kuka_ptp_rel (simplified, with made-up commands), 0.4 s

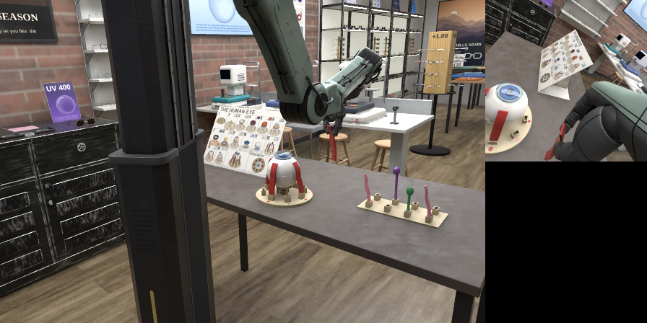R joints -58 24 87 35 -95 -57, 265 537 1047, -5 -3 -100, -56 83 1, 8, tips 19 36 148, 22 71 150, 8 54 76, -13 51 68. Torso joints 833. Base. Camera 225 -720 1314, -21 93 -29, 98 21 -4

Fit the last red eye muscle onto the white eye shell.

PTP_REL {A1 -8.02, A2 3.38, A3 -12.60, A4 2.15, A5 2.10, A6 -9.42}
GRIP(0.0)
